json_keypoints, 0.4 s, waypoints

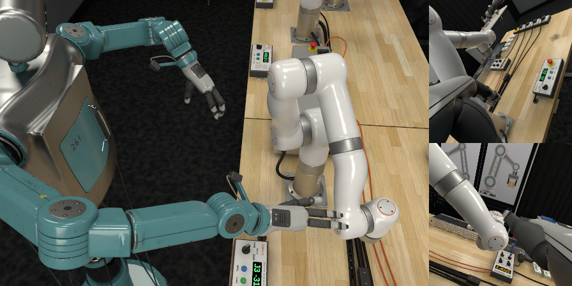R 672 -197 1325, 24 45 -86, 97 -9 22, 30, tips 55 104 74, 27 143 97, 4 153 102. L 410 180 1327, 0 0 -100, -86 50 0, 96, tips 15 12 123, 21 -105 124, 4 -106 125. Camera 568 -720 2088, -10 70 -71, 99 11 -2
{"right": {"points": [644.1, -251.7, 1428.5, 648.2, -195.0, 1319.9, 696.6, -199.4, 1330.9], "thumb": [55.5, 103.7, 74.2], "index": [26.8, 143.4, 97.2], "middle": [4.2, 153.4, 102.1]}, "left": {"points": [409.8, 179.7, 1447.5, 359.7, 208.8, 1327.4, 460.0, 150.5, 1327.5], "thumb": [15.1, 12.1, 122.7], "index": [21.4, -105.1, 124.5], "middle": [4.1, -106.4, 125.5]}}

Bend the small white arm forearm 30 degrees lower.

{"right": {"points": [592.4, -257.2, 1435.6, 601.3, -221.3, 1318.9, 648.7, -224.3, 1331.9], "thumb": [55.4, 104.4, 74.4], "index": [25.9, 143.0, 96.7], "middle": [4.1, 153.4, 102.2]}, "left": {"points": [410.0, 179.5, 1447.8, 359.8, 209.1, 1327.9, 459.8, 150.2, 1327.7], "thumb": [15.1, 12.5, 123.5], "index": [21.3, -105.4, 124.7], "middle": [4.1, -106.6, 125.5]}}
